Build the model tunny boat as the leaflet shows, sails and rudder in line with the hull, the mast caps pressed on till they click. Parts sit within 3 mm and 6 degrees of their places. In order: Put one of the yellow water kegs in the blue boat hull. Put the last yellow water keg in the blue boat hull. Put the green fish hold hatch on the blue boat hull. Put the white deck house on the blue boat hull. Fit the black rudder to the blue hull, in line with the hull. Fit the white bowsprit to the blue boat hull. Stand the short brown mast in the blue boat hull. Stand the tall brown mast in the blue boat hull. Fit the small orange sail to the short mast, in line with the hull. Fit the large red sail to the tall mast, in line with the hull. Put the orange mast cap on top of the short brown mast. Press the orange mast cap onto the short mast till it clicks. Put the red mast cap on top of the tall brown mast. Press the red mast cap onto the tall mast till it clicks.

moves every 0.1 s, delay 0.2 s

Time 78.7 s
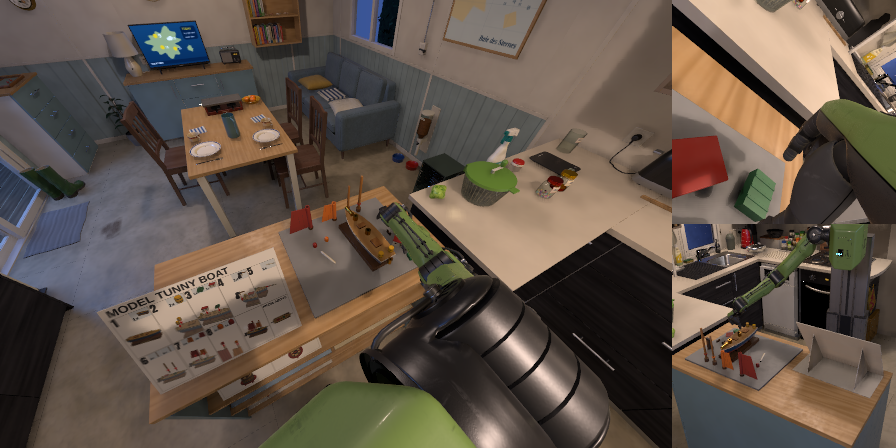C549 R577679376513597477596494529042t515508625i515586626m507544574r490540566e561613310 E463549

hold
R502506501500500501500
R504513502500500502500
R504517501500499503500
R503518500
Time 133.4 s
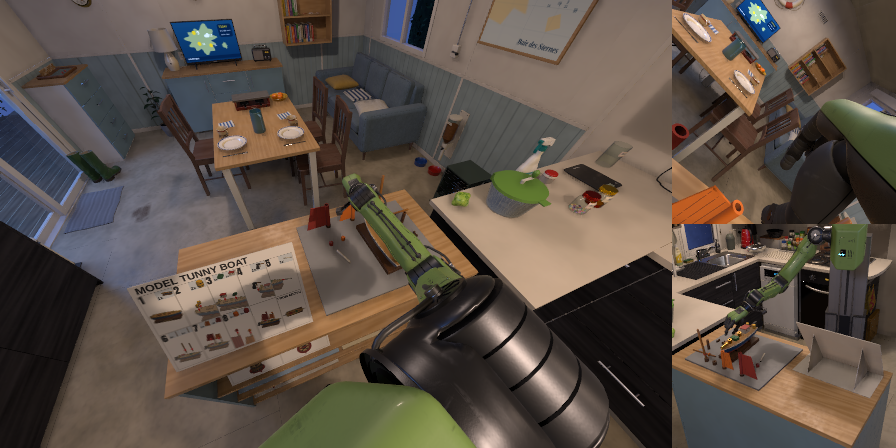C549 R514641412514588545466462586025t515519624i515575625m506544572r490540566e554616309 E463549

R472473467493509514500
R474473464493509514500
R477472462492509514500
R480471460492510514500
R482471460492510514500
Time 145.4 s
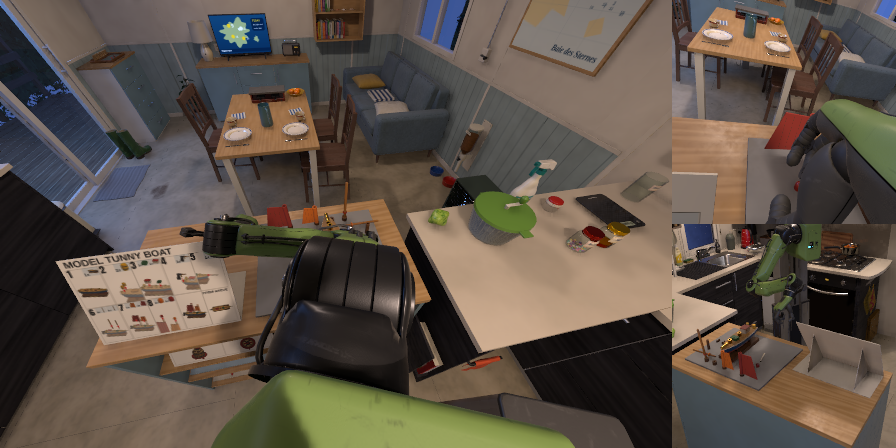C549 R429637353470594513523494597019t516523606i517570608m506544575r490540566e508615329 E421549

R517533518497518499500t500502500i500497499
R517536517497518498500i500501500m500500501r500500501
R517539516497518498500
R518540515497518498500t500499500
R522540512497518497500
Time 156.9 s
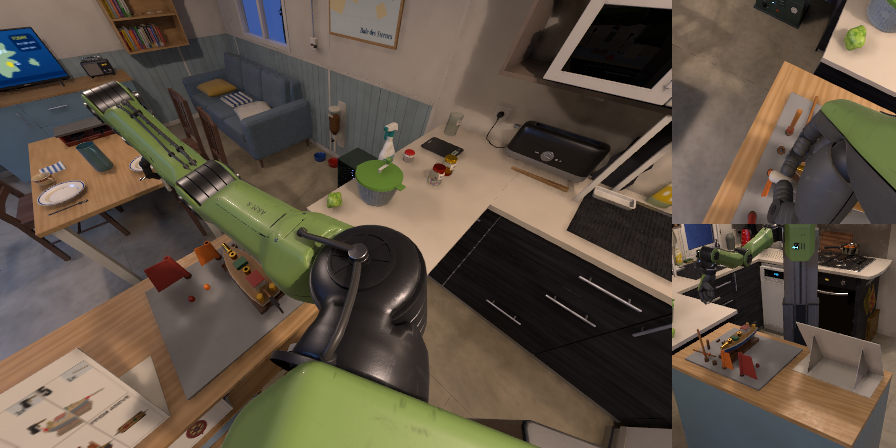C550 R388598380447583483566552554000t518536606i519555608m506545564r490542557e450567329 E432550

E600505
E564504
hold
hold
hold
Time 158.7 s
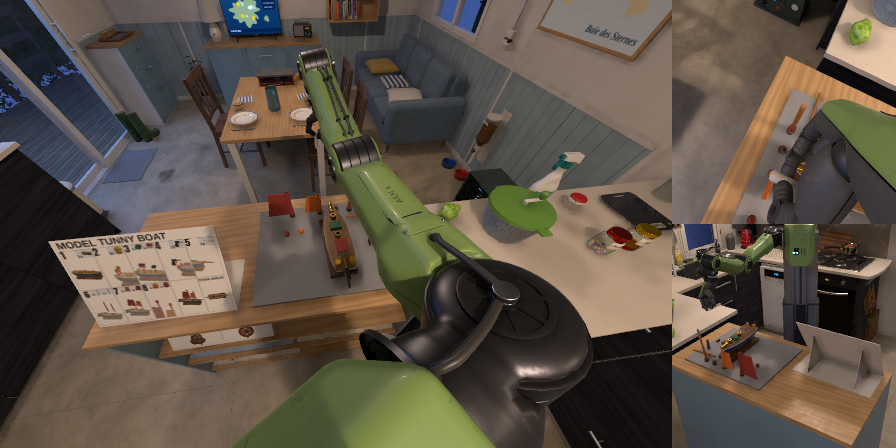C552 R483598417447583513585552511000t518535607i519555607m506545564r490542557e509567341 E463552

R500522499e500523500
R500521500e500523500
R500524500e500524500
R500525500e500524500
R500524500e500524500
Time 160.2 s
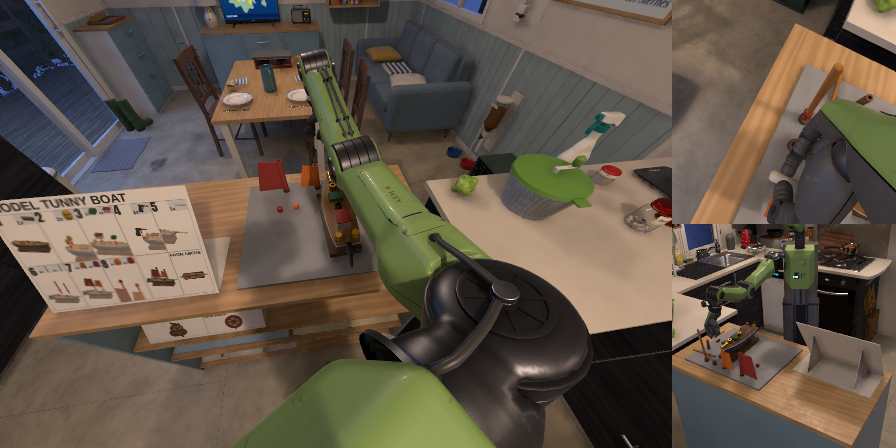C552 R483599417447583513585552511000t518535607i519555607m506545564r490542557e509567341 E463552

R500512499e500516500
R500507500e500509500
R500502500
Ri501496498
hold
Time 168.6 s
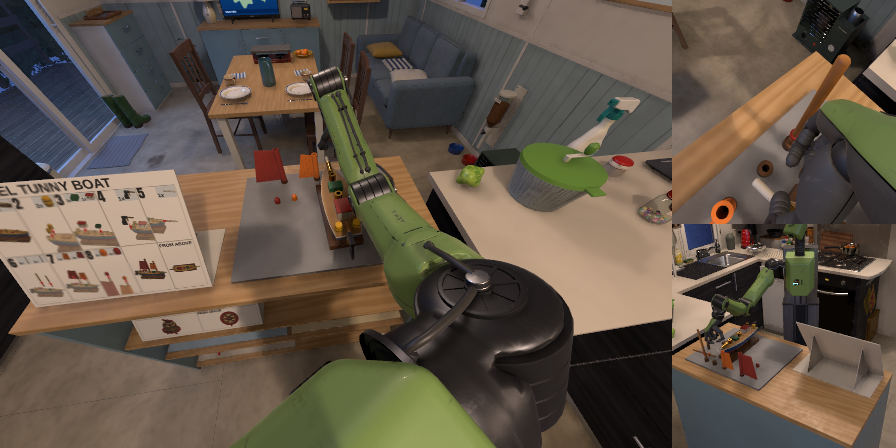C552 R496604408461592500581535547016t517525607i517569608m506543574r490540566e520586336 E463552

R480483499502482499500
R481483499502482499500
R482483499502483499500
R483484498503483498500
R482483498504482498500
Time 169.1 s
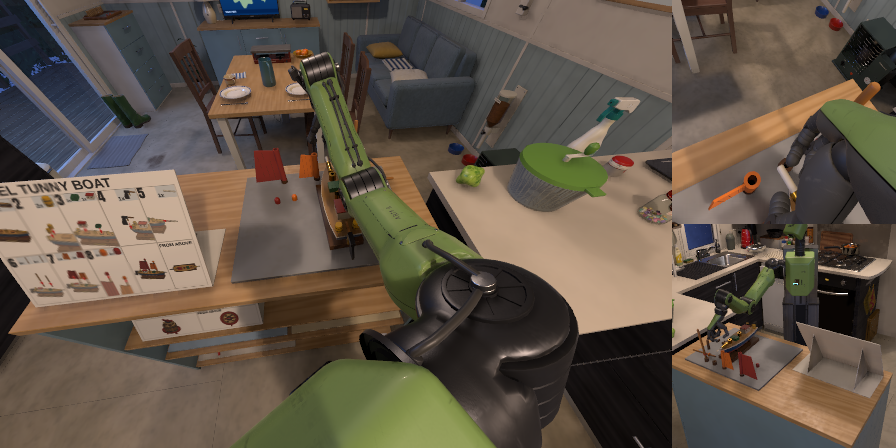C552 R487596407464593491564532570017t517525607i517569608m506543574r490540566e515583337 E463552

R481482497504482498500
R482482496503483498500
R483483497503484498500
R484485497504483497500
R485485498505484497500
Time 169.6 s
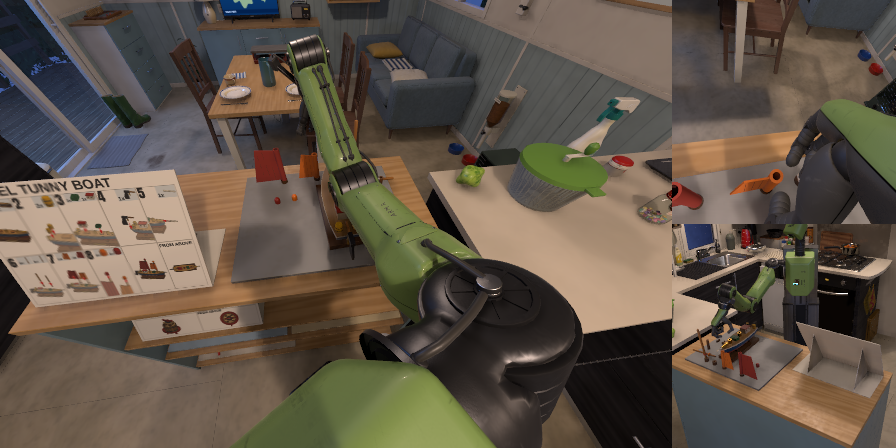C552 R478587406471595486540525588017t517525607i517569608m506543574r490540566e510579337 E463552

R486485498504485498500
R488487498503489498500
R491491498502492499500
R495496499
hold
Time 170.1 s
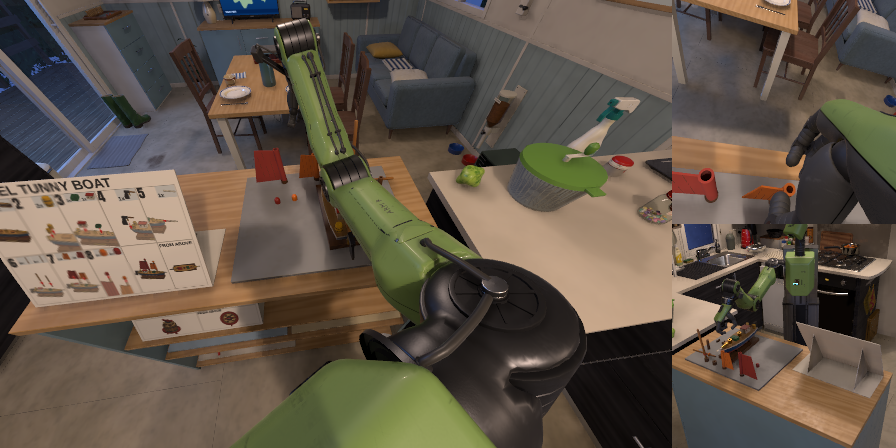C552 R472580405478597486517518597017t517525607i517569608m506543574r490540566e505575337 E463552

R500500500500500500500
hold
B500500499
B500500492
B500500479
B500500462
R502499500 B500500448
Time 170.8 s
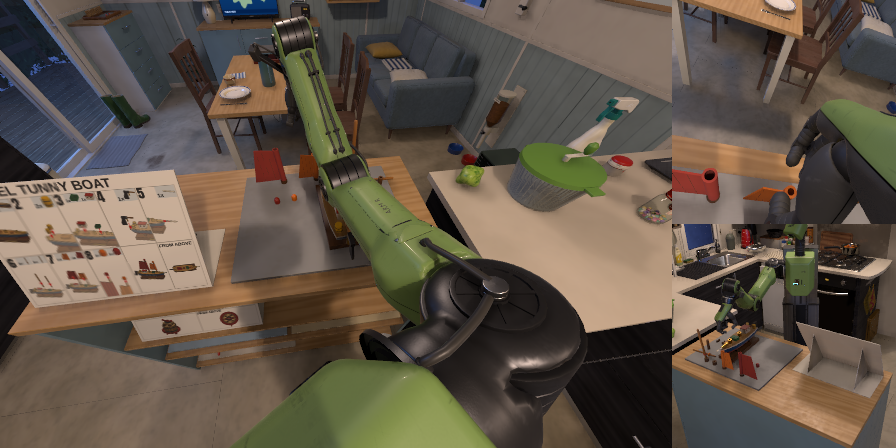C552 R471580404479597486515517597017t517525607i517569608m506543574r490540566e505575337 E463552

R503499500 B500500437
B500500429
B500500425
R500500500 B500500425
B500500428
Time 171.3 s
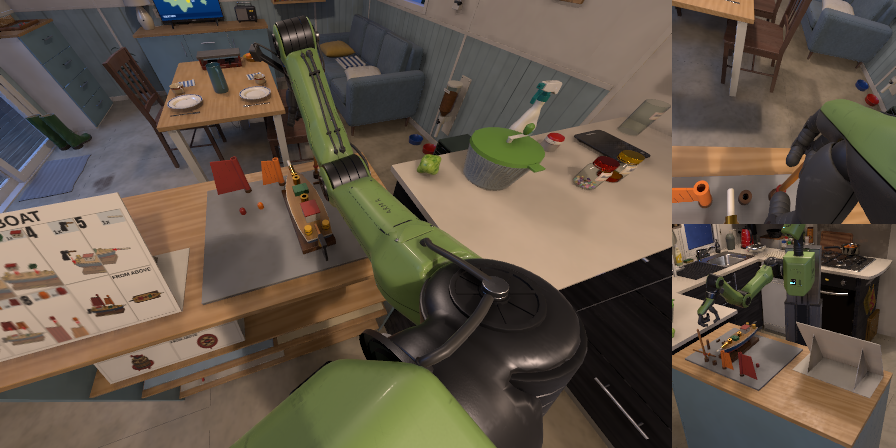C552 R472580404479597486515517597017t517525607i517569608m506543574r490540566e505575337 E463552

B500500433
B500500443
B500500456
R498500499 B500500471
B500500487
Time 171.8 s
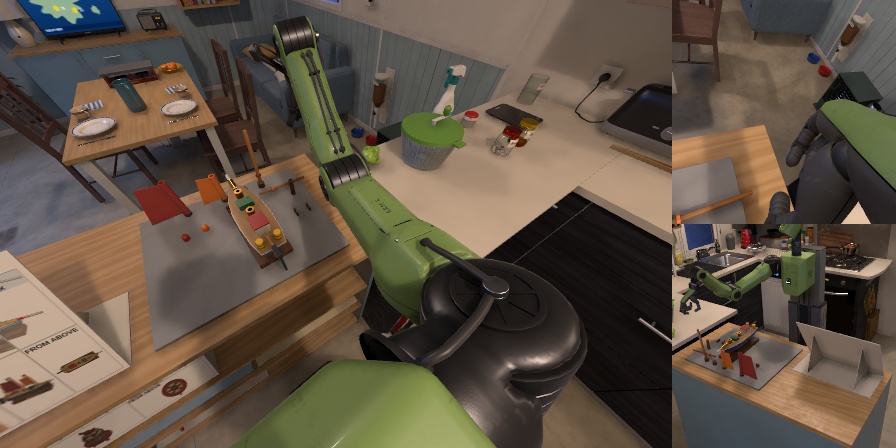C552 R472580405479597486515517597017t517525607i517569608m506543574r490540566e504575337 E463552

R497500499
hold
R500500500
hold
hold
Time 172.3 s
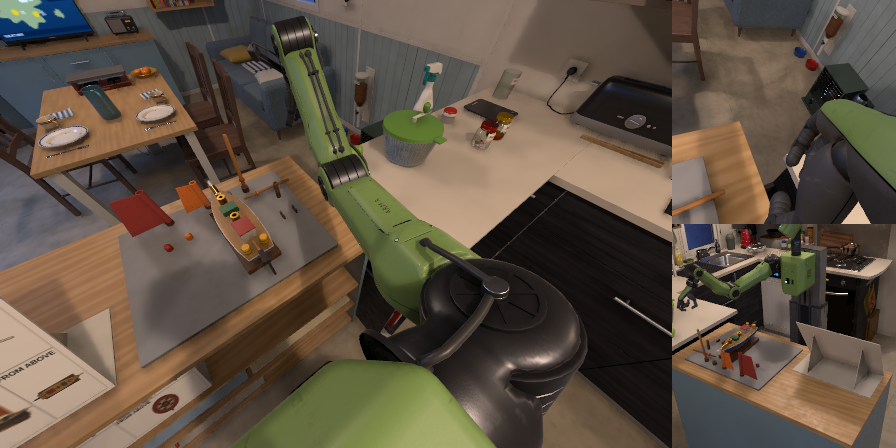C552 R471579404479597486515517597017t517525607i517569608m506543574r490540566e504575337 E463552

hold
hold
E507497
E530490
E562479
E592470
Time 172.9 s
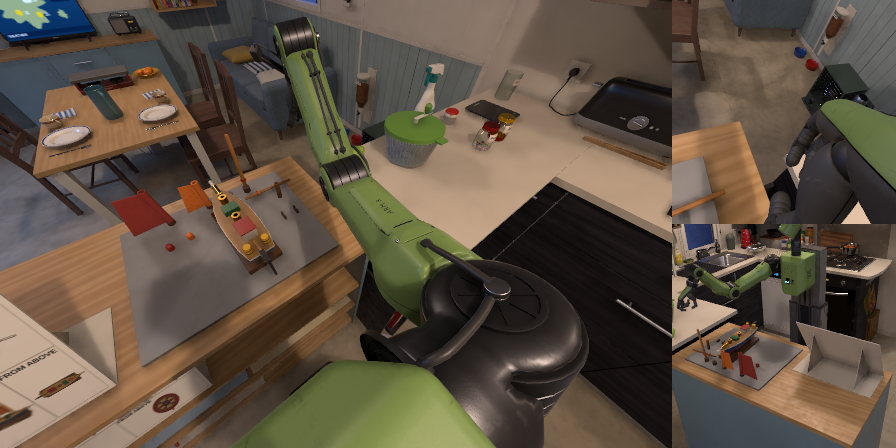C551 R473580405479597487516517597017t517525607i517569608m506543574r490540566e506575337 E464551

E607465
E601467
E574475
hold
hold
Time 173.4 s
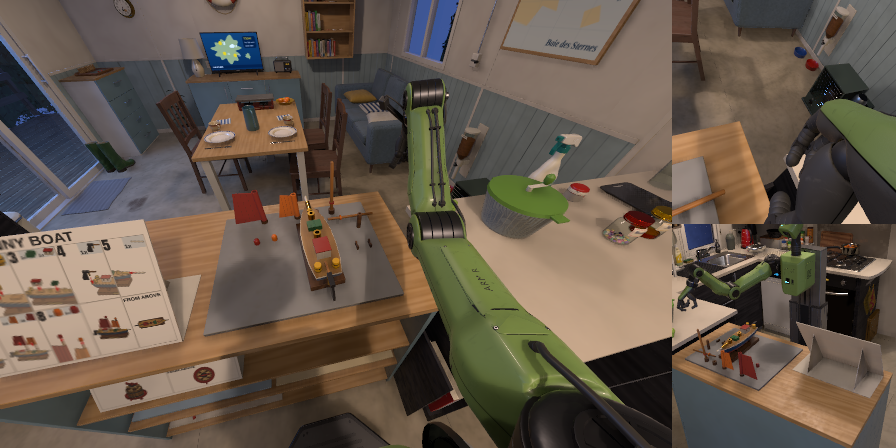C543 R553583396475597497558517580017t517525607i517569608m506543574r490540566e552578321 E490543

hold
hold
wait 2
R499500500
R497503502500497499500
R493506504501493497500
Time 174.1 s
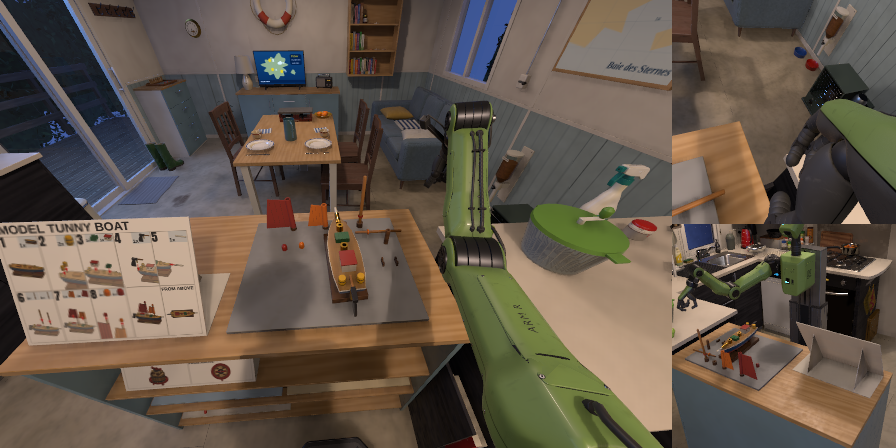C541 R569583390475597500565517574017t517525607i517569608m506543574r490540566e561579315 E496541

R489511506501488495500
R485515507501485494500
R481518507501483493500
R479520506501482493500
R478525506501482493500
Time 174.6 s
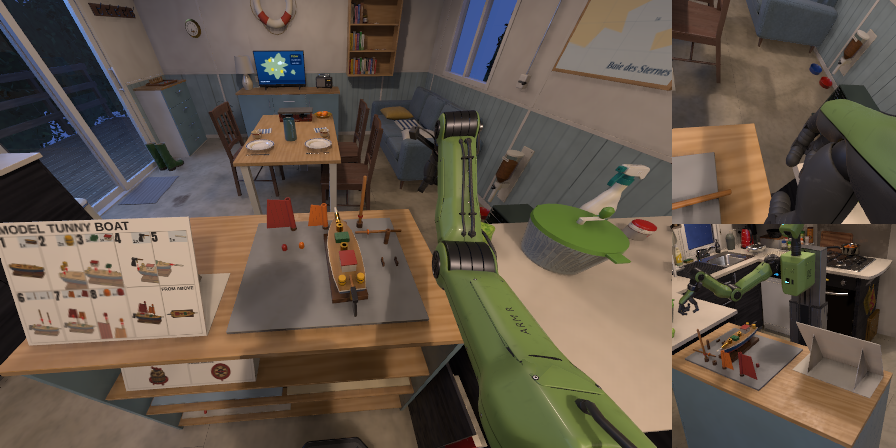C541 R565589392482598497552512585017t517525607i517569608m506543574r490540566e558581315 E496541

R478531507502483493500
R477536508502483493500
R477538508502483493500
R476538507502483494500
R475539505503483494500
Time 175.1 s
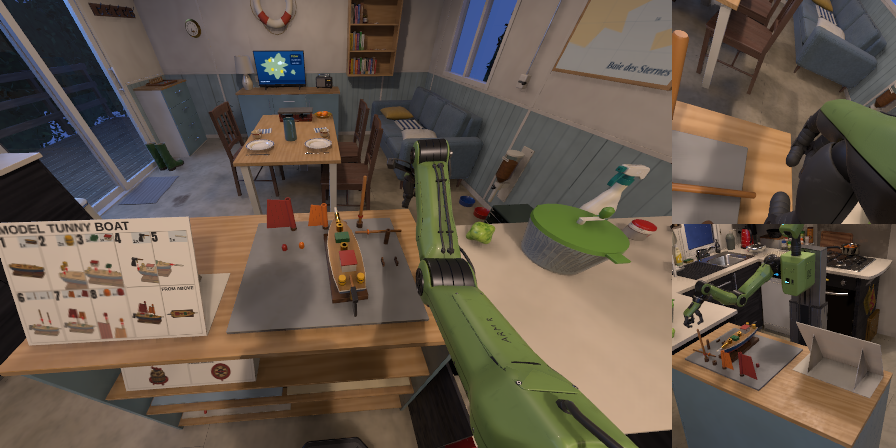C541 R554604396496600496523505597017t517525607i517569608m506543574r490540566e552591312 E496541

R473540503503483494500
R475540502503484494500
R480532501503488496500
R485522500502492497500
R492510500
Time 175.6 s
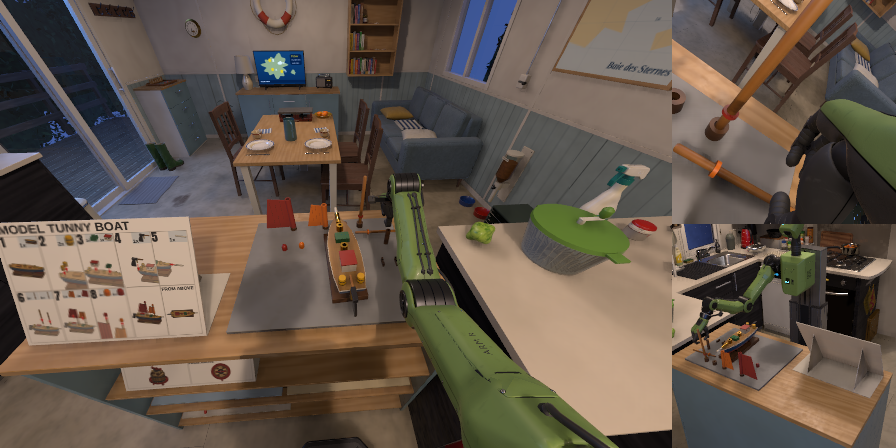C541 R542624398508600501494500600017t517525607i517569608m506543574r490540566e545601307 E496541

R497504500
R499500500500500500500
R499500500
R499501501
R497507503501499500500
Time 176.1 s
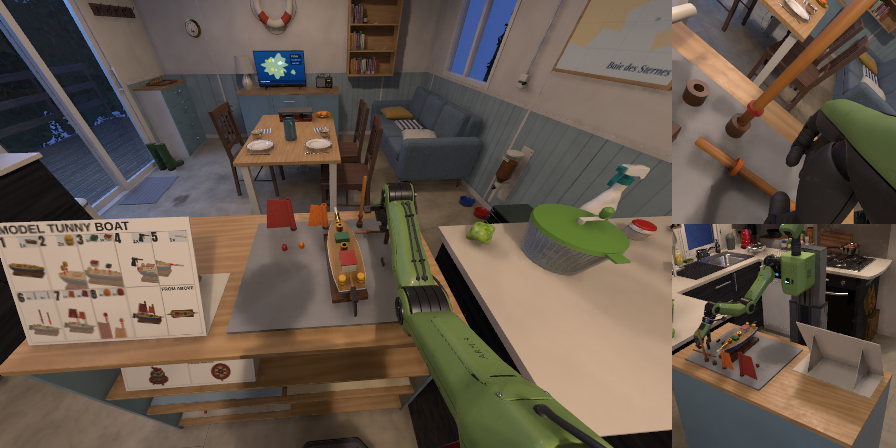C541 R540628398509600502489499599017t517525607i517569608m506543574r490540566e543604305 E496541

R495514504
R495521504500499500500
R495523504
R497520502
R499515500500500500500
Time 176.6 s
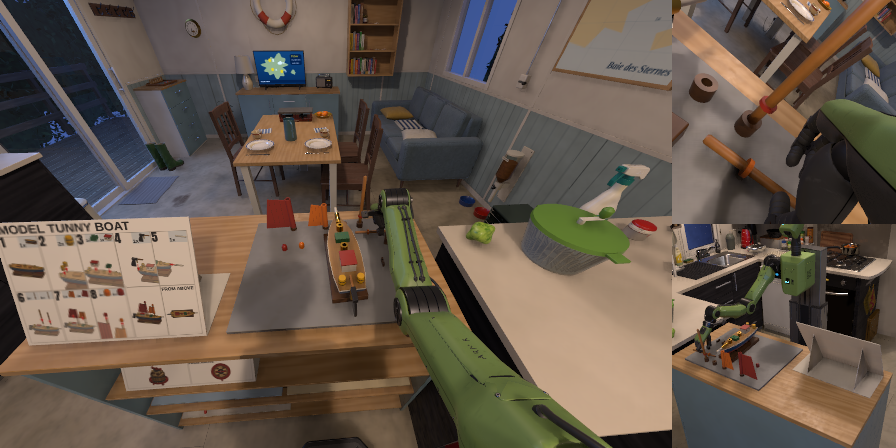C541 R538635400509600503488498599017t517525607i517569608m506543574r490540566e542604305 E496541

R501508499
hold
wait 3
R500501500
hold
R500502500
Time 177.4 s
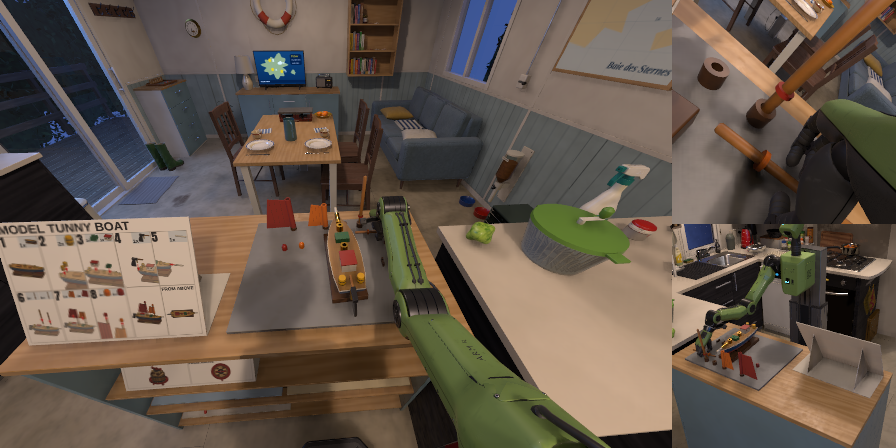C541 R538640400509600503487498599017t517525607i517569608m506543574r490540566e542605304 E496541

Rt500505500i500495500
hold
Ri500495500
Rt500502500i500495500
Ri500495500
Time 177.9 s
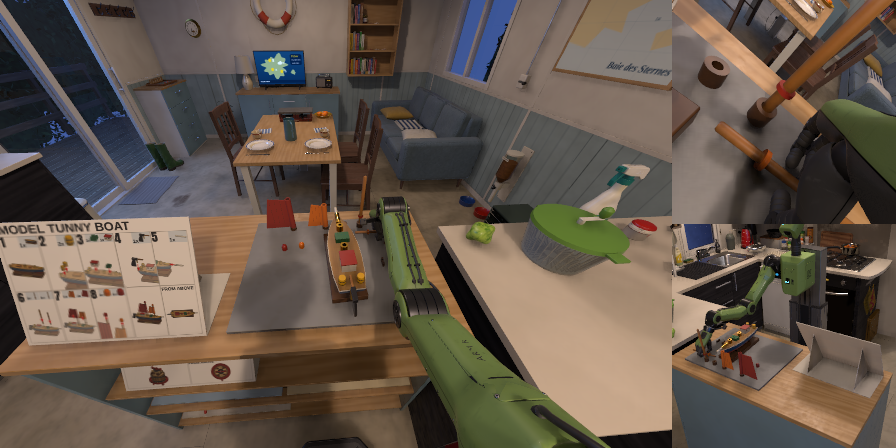C541 R538641400509600503487498599012t517528607i517565608m506543574r490540566e542605304 E496541

Rt500502500i500495500
Rt500503500i500495500
Rt500504500i500495500
Ri500495500
Rt500503499i500495500
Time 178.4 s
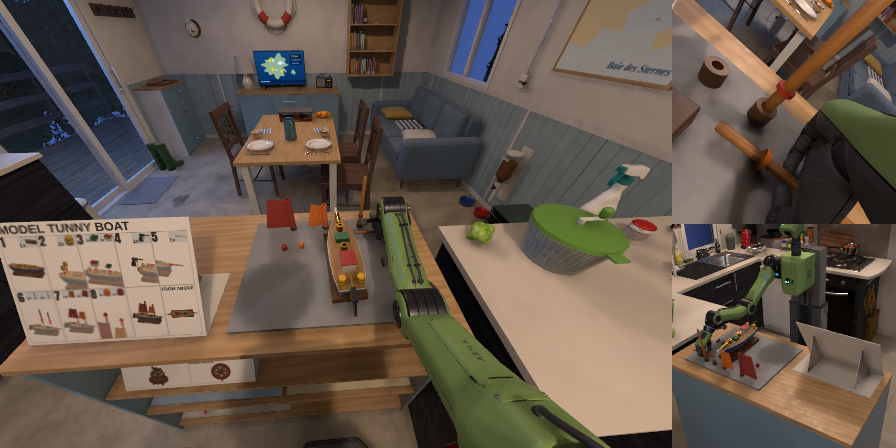C541 R538641400509600503487498599005t517532607i518559608m506543574r490540566e542605304 E496541

Rt500500499i500499499
Rt501502498i501497498m500500498r500500498
R500502500t501503498m500500497r500500497
Rt501504498i501496498m500500497
Rm500500497r500500497
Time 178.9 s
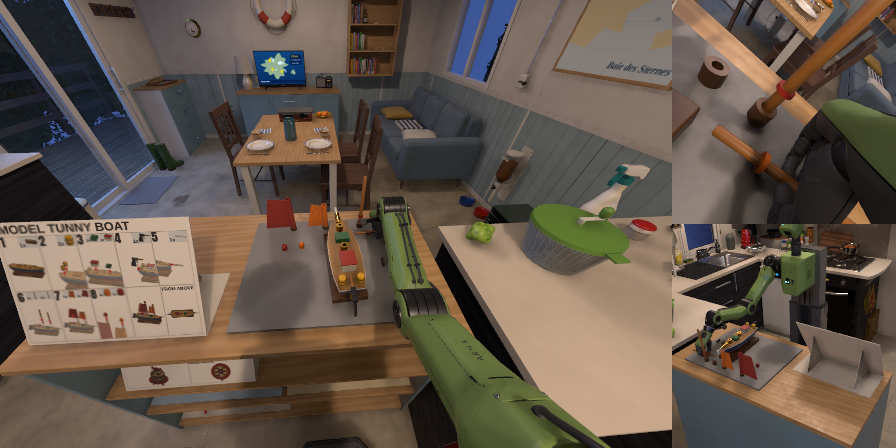C541 R538641400509600503487498599001t517533606i519555608m506543573r490540565e542605304 E496541

Rm500500497r500500497
Rm500500497
R500502500m500500497r500501497
hold
Rm500500497
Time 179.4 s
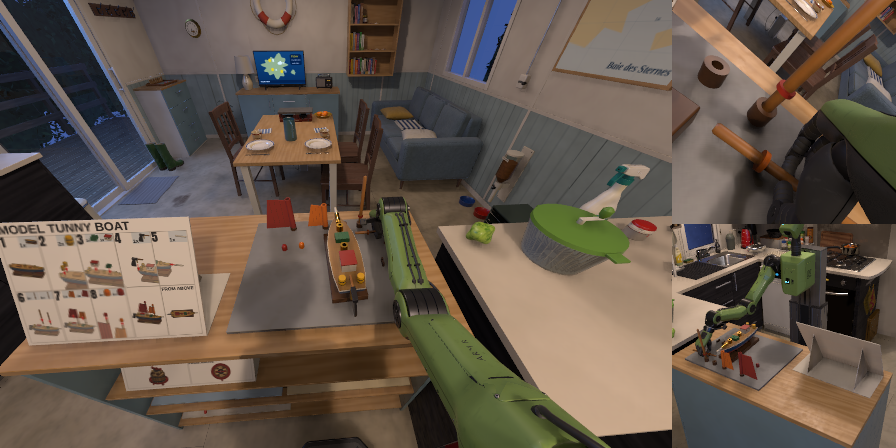C541 R538641400509600503487498599000t518535606i519555607m506543568r490540560e542605305 E496541

Rm500501498r500501499
hold
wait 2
R500490500501500500500
R501478501502500500500
R503463504506499499500
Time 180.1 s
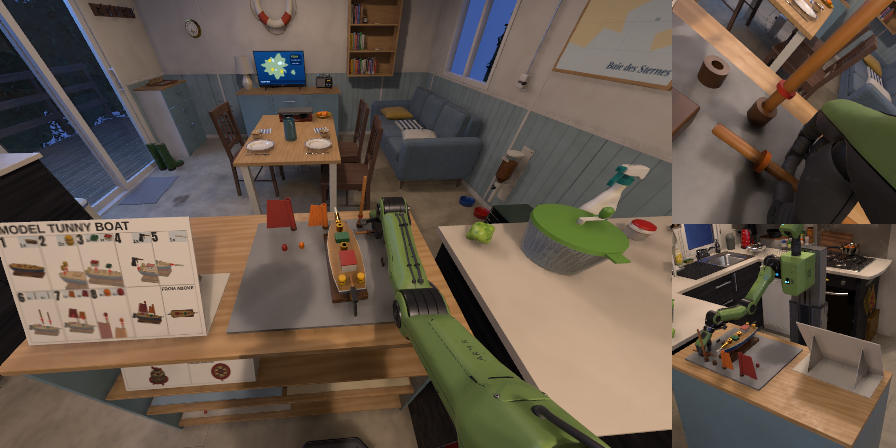C541 R538641401509600503487498599000t518535606i519555607m506544565r490542558e542605305 E496541

R505456505510499498500
R507457505512499497500
R510464504511499497500
R517472503510500496500
R526479501511500494500
